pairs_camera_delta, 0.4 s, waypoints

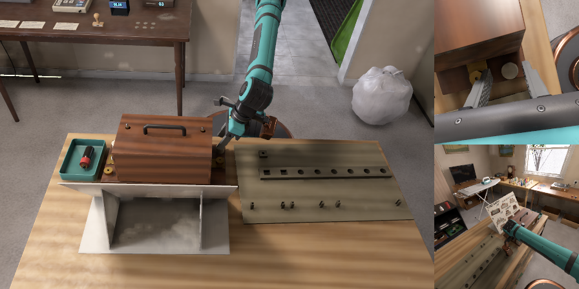R 14 -15 1232, -46 60 65, 4 -72 69, 46. Camera 954, 5 -69 -72

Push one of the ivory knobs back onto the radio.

position x=+0 y=+0 z=+2 rotation rx=+0.1 ry=-1.1 rz=-1.2
